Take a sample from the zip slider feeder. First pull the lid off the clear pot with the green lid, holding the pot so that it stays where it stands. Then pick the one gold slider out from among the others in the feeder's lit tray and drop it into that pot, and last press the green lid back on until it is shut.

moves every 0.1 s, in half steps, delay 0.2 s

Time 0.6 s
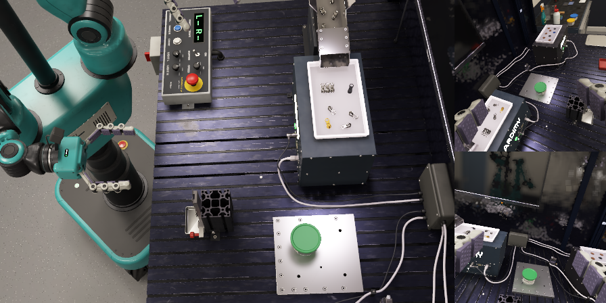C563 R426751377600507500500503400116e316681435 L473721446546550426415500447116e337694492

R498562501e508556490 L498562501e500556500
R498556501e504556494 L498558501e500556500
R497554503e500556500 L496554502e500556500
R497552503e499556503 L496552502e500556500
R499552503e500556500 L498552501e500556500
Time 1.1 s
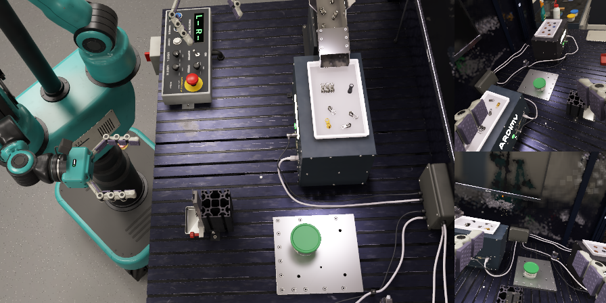C563 R425764377600507500500503400116e318693433 L473734445546550426415500447116e337706492

R498554501e502556499 L499554503e500556500
R498552501e500556500 L499552503e500556500
R498552501e500556500 L499552503e500556500
R498552501e500556500 L498552501e500556500
R498554501e500556500 L498552501e500556500
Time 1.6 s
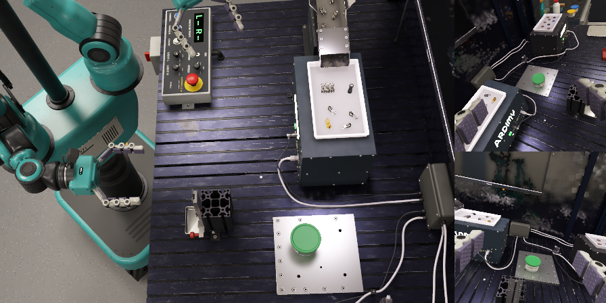C563 R425775377600507500500503400116e318704433 L473745446546550426415500447116e337717492

R498552501e500556500 L498552501e500556500
R498552501e500556500 L498552501e500556500
R499552503e499556503 L496552502e500556500
R499552503e498556501 L497552503e500556500
R499552503e498556501 L497552503e500556500
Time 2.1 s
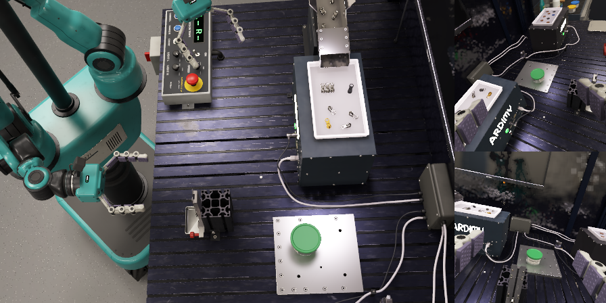C563 R425786377600507500500503400116e318715433 L473756445546550426415500447116e337728492

R498546501e494556507 L499548503e500556500
R498538501e488556516 L498538501e500554500
R498524501e489542514 L498524501e501540502
hold
hold
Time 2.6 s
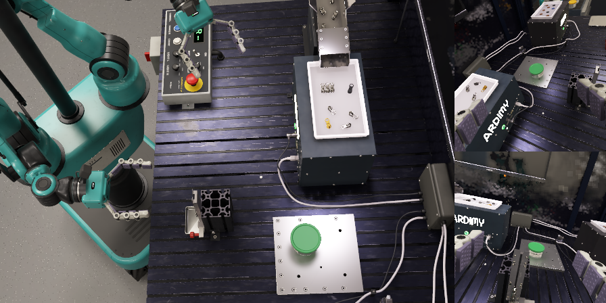C563 R426796377600507500500503400116e316726435 L473766446546550426415500447116e337739492

hold
hold
R522500495498494501500 L512514482503500501500
R549500487497488503500 L525528463503498503500
R583502476496480506500 L546546436509498505500
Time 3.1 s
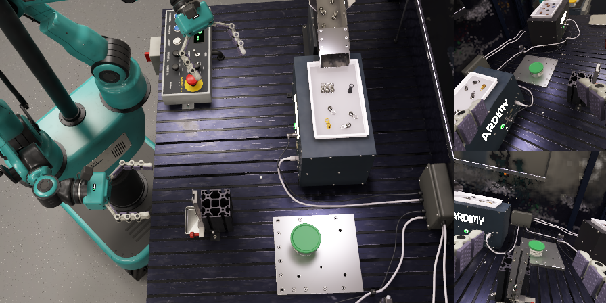C563 R426797377600507500500503400116e316727435 L473767446546550426415500447116e337739492

R607502465497476508496 L557558417510498507497
R619502462496472511500 L563564406512498508500
R623506462496472511495 L565566401512498508495
R623510462496472511500 L565566401512498508500
R623518462495472509500 L565568401512498508500
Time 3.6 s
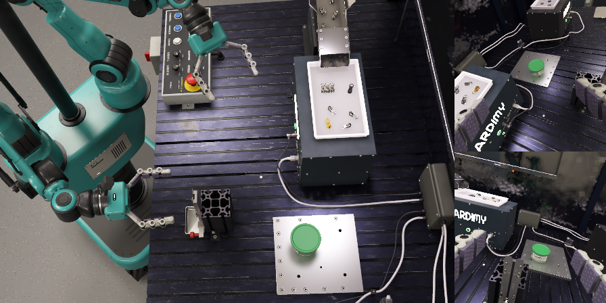C563 R444797371598512514514501401111e330727419 L483777431544556430416500446111e353732500

R623524460495472509500 L565568401512498508500
R621534461493474510497 L565570401514498507500
R617542463495476509500 L562572400515498509500
R612552465495478509500 L561574401515498509496
R606564468495478509500 L557576402515498509500
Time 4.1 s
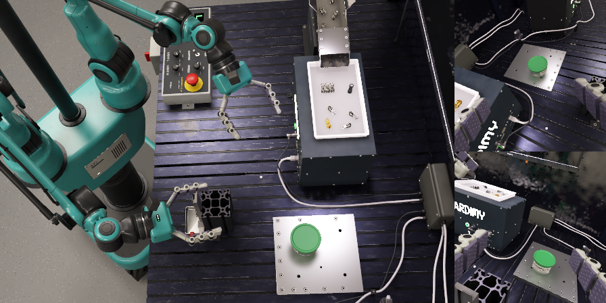C563 R469802364593519532533499406108e350736401 L496791411542564435416500445111e378727495

R600576468495480509500 L555578403515498509496
R593586472495482509500 L551580403516498511500
R584594473497484508503 L549584404516498511500
R576602475497486508503 L544586403516498511500
R571608477499486507497 L541588405516498511496
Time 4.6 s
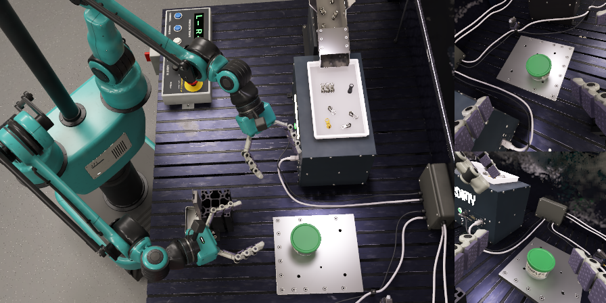C563 R490817357586526545546499411108e368753388 L508807391538573443417500444105e401729481

R565612478496488506500 L539590406516498511500
R559612480498490505500 L535590407516498511500
R550602484497492503500 L532582415516498511500
R543588487497492503500 L525570428513498510500
R531568491497494503500 L519552445510498507500
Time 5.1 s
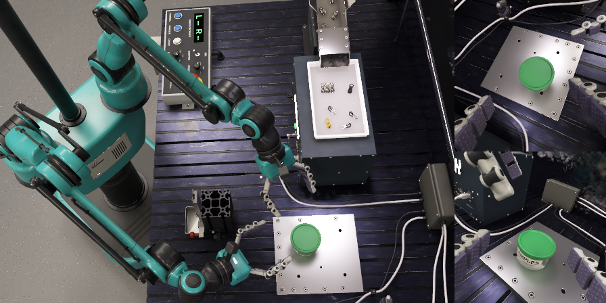C563 R504839352580530552555500416105e382775378 L517826372533581452418500443101e419739464

R524548494 L513536461508498503503
R512528497499498503500 L507520477505498502503
L501508488503500501503
L498500496500500500496
hold
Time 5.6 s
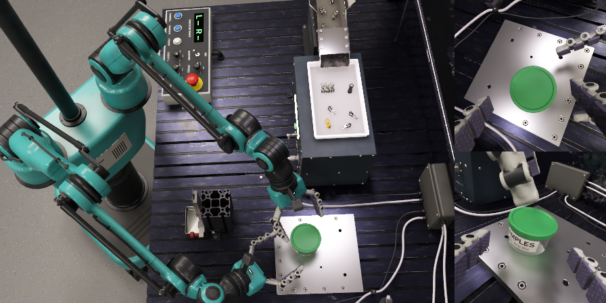C563 R510851351577532555558500418105e386787376 L520836363530586458419500442105e426746456

L498496501
L498496501500500500506
L498496501500500500514
hold
hold
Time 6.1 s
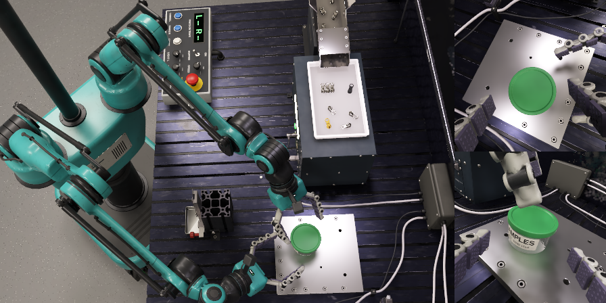C563 R510852350577533555558500418105e386788376 L520836362530586458418500442100e426746455

L498496501500500500486
hold
hold
hold
hold
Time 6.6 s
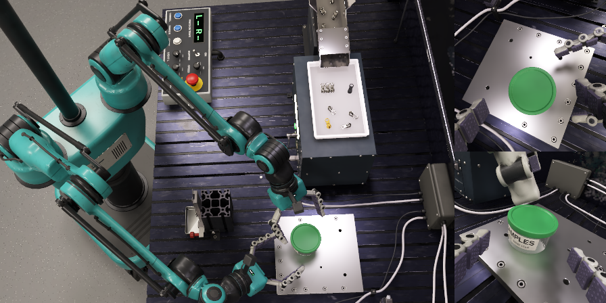C563 R510852350577533555558500418105e386788376 L520836362530586458418500442100e426746455

R496494502 L496494502
R496492502
hold
L498494501
hold
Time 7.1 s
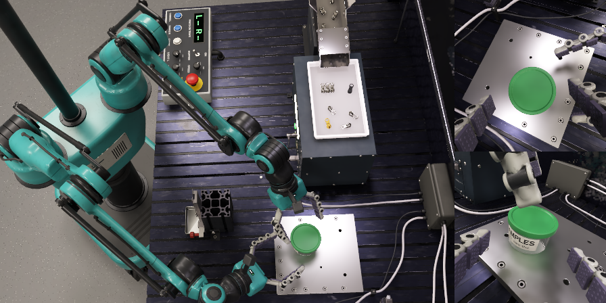C563 R510851351577533555558500418105e386787376 L520836362530586458418500442100e426746456

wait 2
R514504511
R530512522 L498500501
R543518531 L503520497
R546518534 L507540492
R543516531 L508550490
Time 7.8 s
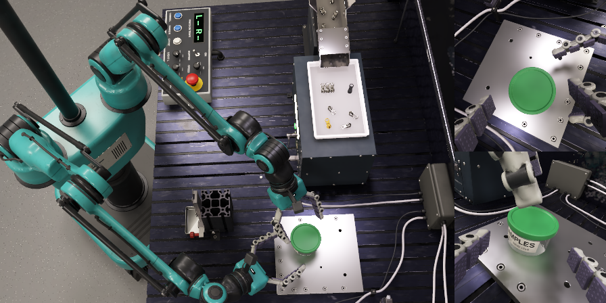C563 R512852352577533555558500418105e388790377 L520836362530586458418500442100e426747455

R536514528 L508548488
R527510521 L505536491
R521506517 L504526494
R512504512 L503516497
R508500507 L501510497
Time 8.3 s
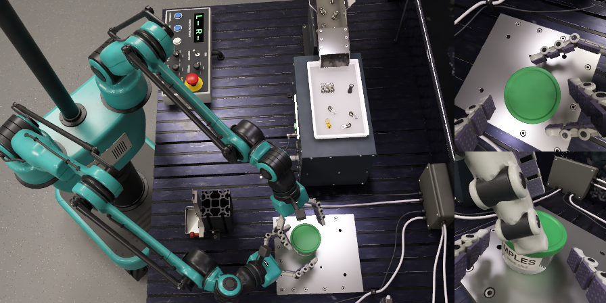C563 R520856358577533555558500418105e392796380 L522845360530586458418500442100e430751452

hold
hold
hold
R498496501499500498463 L498498501500500500474
hold
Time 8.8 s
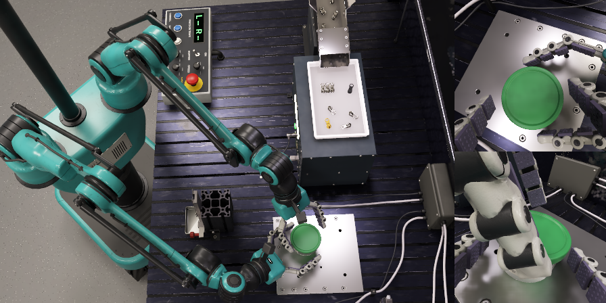C563 R522857359577533555558500418105e392796380 L522847360530586458418500442100e430752451

hold
R498496501500500500500 L498496501
hold
hold
hold
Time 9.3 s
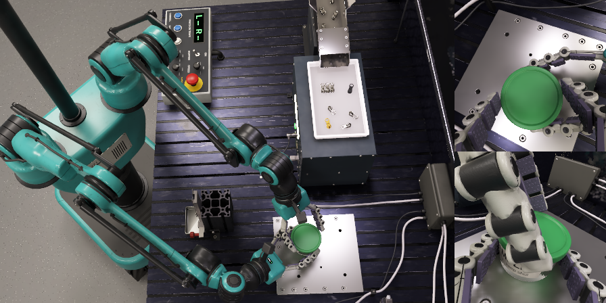C563 R522857359577532555558500418073e392796380 L523847360530586458418500442084e430752451

hold
L497492499
L497488499
L496482500
R498498501 L496476502
L496470502
L498470501
L498478501
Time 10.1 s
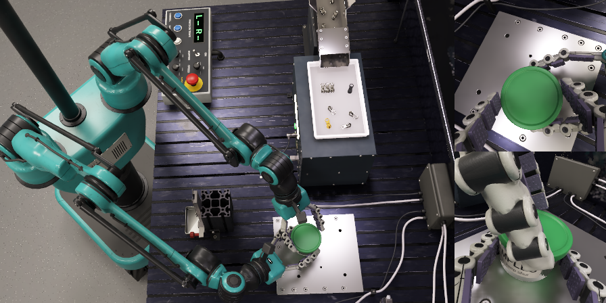C563 R522857359577532555558500418073e392797380 L522845360529586458418500442084e430751452

L498486501499500498500
L498492501
hold
hold
L517496490
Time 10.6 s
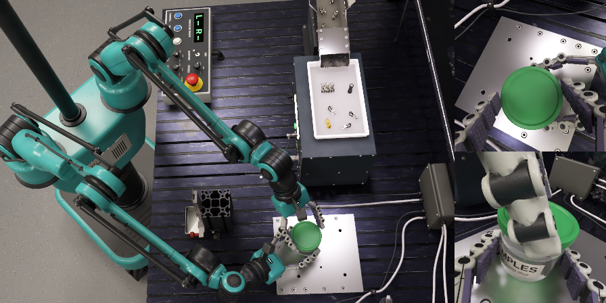C563 R522857359577532555558500418073e392797380 L522842360530585458418500442084e429750452

L539496478
L565496464
L583496454
L595496449
L595502449
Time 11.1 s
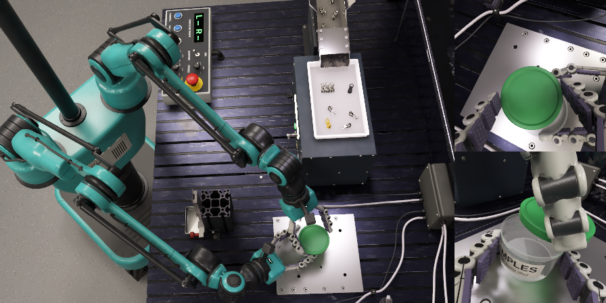C563 R522857359577532554558500418073e392796380 L531842355529586458418500442084e434757449

L581528457
L561556466
L537568479
L517564490
L505548498
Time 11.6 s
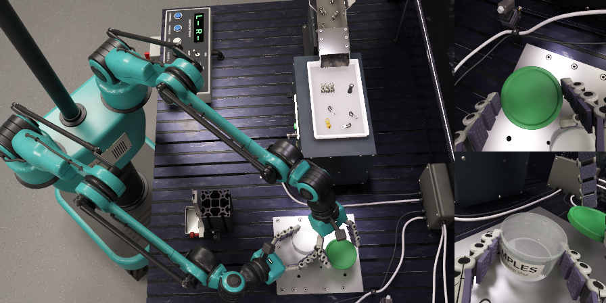C563 R522857359577532554558499418073e392796380 L546849347530586458418500442084e445778441

L500536500
L498522501
L496514502500500500516
hold
hold
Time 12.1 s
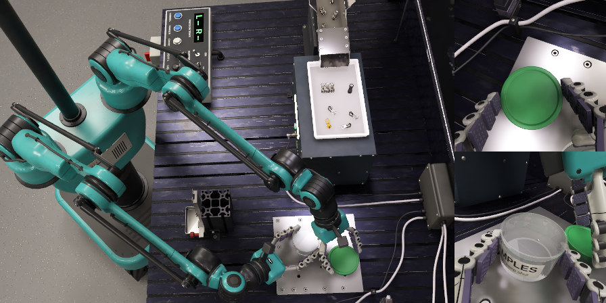C563 R522857359577532554558500418073e392796380 L547857346530585458418500442084e447781440

hold
hold
hold
L499476498
L502454499
L503424501
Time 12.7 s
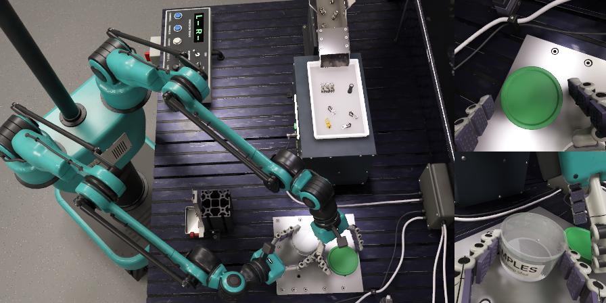C563 R522857359577532555558500418073e392796380 L547858347530585458418500442100e447781440

L502402510500502500466
L499386533500506500500
L497376561502508499460
L492378585502512499470
L489382602502514499487
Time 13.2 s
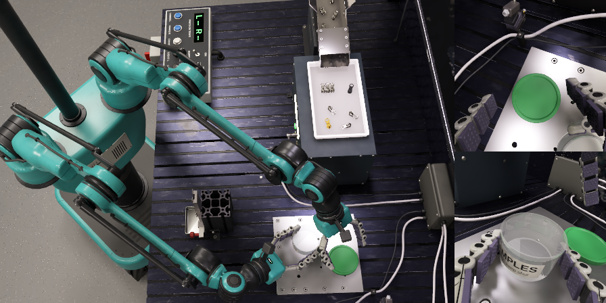C563 R522857359577532555558500418073e392796380 L548842349529586457417500443076e445774444

L487392613501516502500
L484398621501516502489
L485406627501516502500
L485412632501518502489
L484420636503518501500
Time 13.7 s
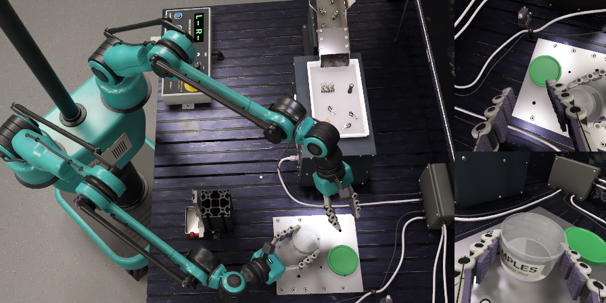C563 R522857359577532555558500418073e392797380 L546820370525586456412500452038e439755458

L483424639503518501496
L482430640503518501500
L482434642503520501500
L482444646503520501500
L482454646503520501500
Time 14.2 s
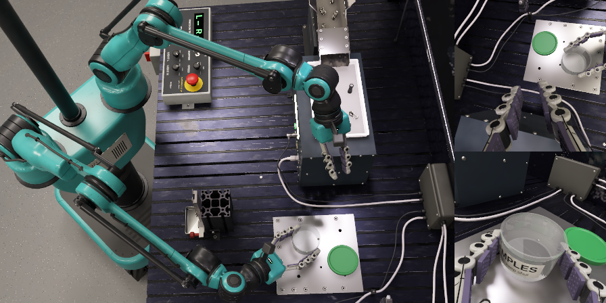C563 R522857359577532555558500418073e392797380 L543805397519587454407501463024e432744472

L483470637501518502500
L485484623501516502503
L488494600501514502500
L489500579503512501500
L492500556503508501495
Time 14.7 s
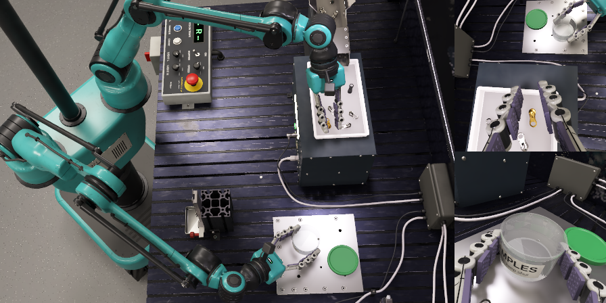C563 R522857359577532555558500418073e392797380 L541798424513587452403500475025e428739482

L494500540503506501500
L495498522
hold
hold
hold
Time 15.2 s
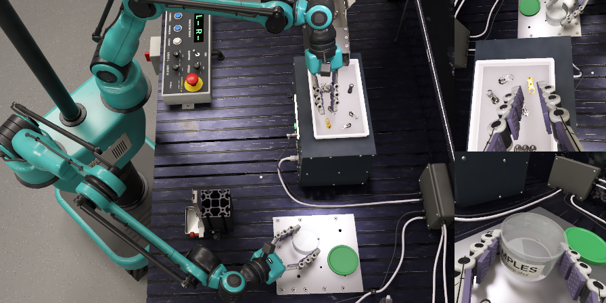C563 R522857359577532555558500418073e392797380 L540799434510588453402500480022e427738484

hold
hold
L498496501
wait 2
L499504492
L502512484
L504520474499502498500
L505524472
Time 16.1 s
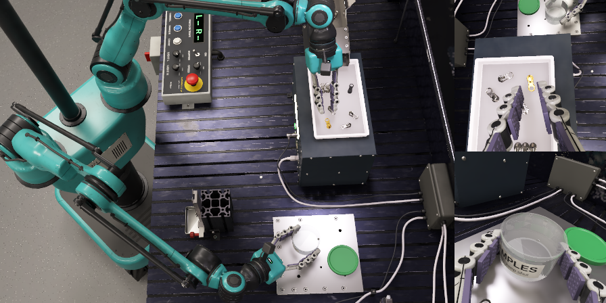C563 R522857359577532555558500418073e392797380 L540800433510588453402500480022e428739484

L504528474
L502532479
L501530487
L500524491
L499516494
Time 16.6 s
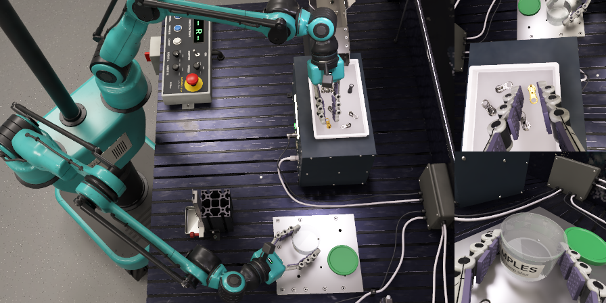C563 R522857359577532555558500418073e392797380 L541806429510587452402500481022e430740482

L498510496
hold
L497500499
hold
L497496499500500500478
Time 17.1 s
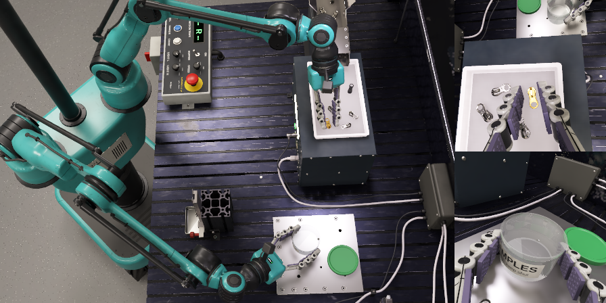C563 R522857359577532555558500418073e392797380 L541809428510587452402500481022e431741482

hold
hold
hold
hold
hold
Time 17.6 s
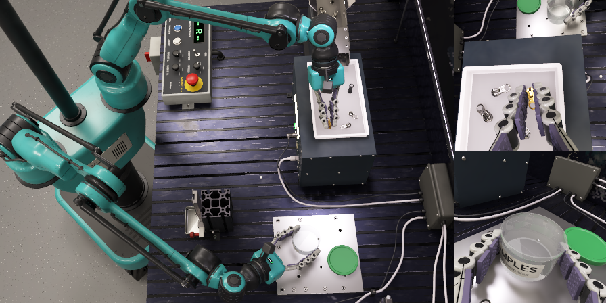C563 R522857359577532555558500418073e392797380 L541809428510587452402500481009e431741482

hold
L497486503
L496474506
L493452510
L488438503500498500500
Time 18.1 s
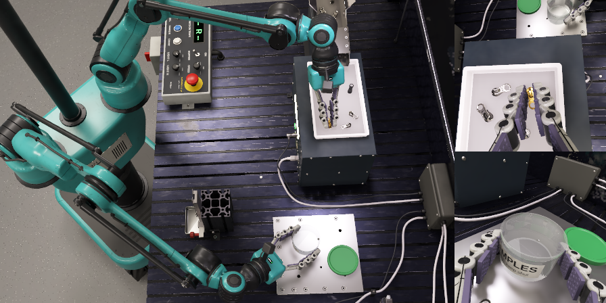C563 R522857359577532555558500418073e392797380 L541808428510587453402500481009e431741482

L480446470500492500500
L469464426499484498500
L461490384497478499500
L456506358497474499500
L454524349497474499500
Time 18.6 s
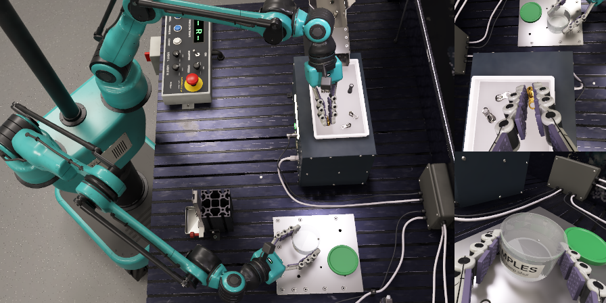C563 R522857359577532555558500418073e392797380 L538800420513587453403500474009e426738480

L454540349497474499500
L456556353497476497500
L456570358497476497500
L459582365497476497500
L460592371497478499500
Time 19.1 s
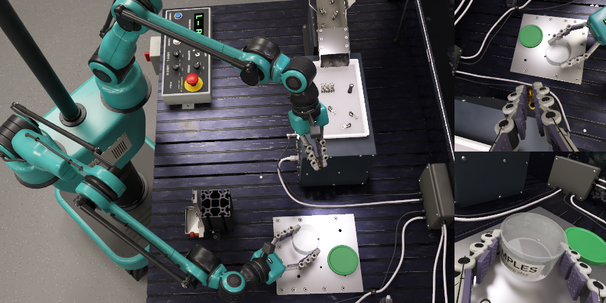C563 R522857359577533555558500418073e392797380 L530809391522587455409500458009e423738471

L462600377497478499500
L466604384497480499500
L472608403497484499500
L480606426500488500500
L490596454
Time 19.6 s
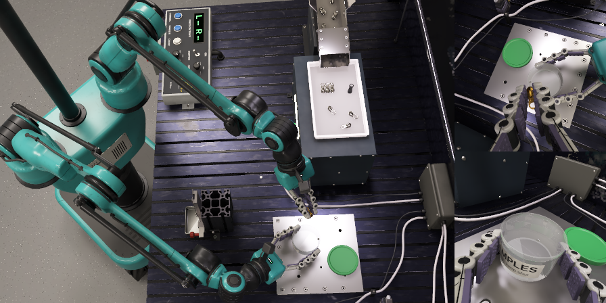C563 R522857359577532555558500418073e392797380 L523829366529586457417500445009e425745459

L497582475
L501564487
L500546496
L499524498
hold
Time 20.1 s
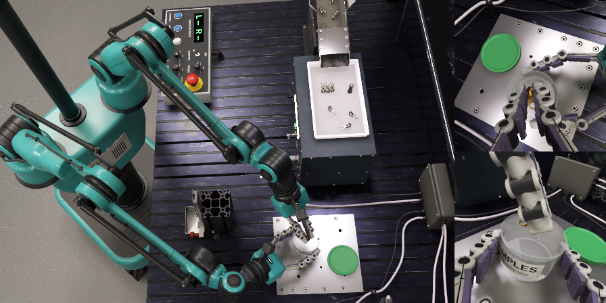C563 R522857359577532555558500418073e392796380 L522846360530586458418500442009e430751452

L498500501
hold
hold
L498496501499500498514
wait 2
L497496499500500500500
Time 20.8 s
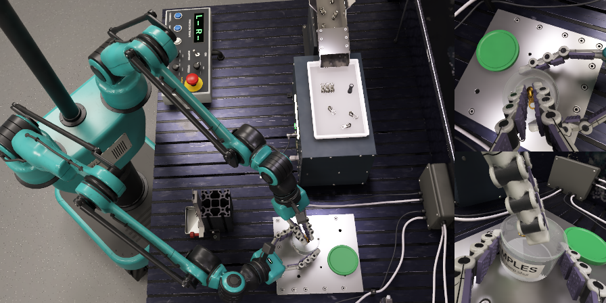C563 R522857359577532555558500418073e392797380 L522848360530586458418500442009e430752451

hold
hold
hold
hold
L498482501
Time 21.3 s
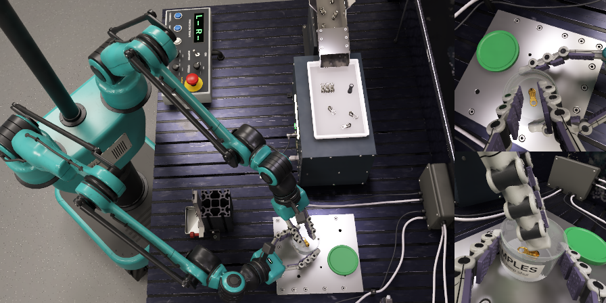C563 R522857359577532555558500418073e392797380 L522848360530586458418500442023e430752451

L502464499500500500525
L522446490
L547442479500500500540
L575460466500500500540
L590484457500500500540
L589506458499500498531
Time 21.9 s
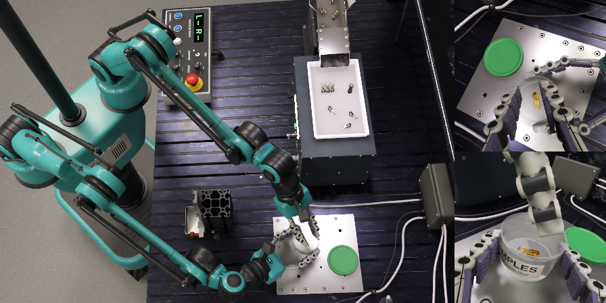C563 R522857359577533555558500418073e392797380 L527840358530586458418500442048e432754450

L576518464497500499523
L558520474
L544518480
L527510488
hold
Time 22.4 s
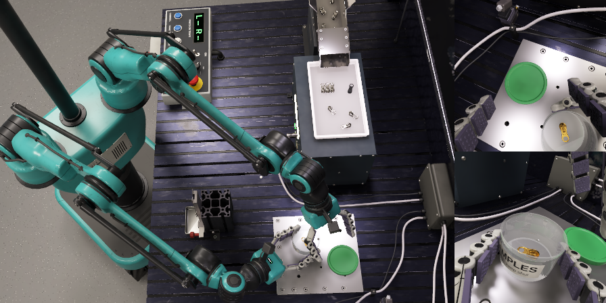C563 R522857359577532554558499418073e392796380 L542842351529586458418500442100e443770444

hold
hold
hold
L502522495
L507548490
L510562487
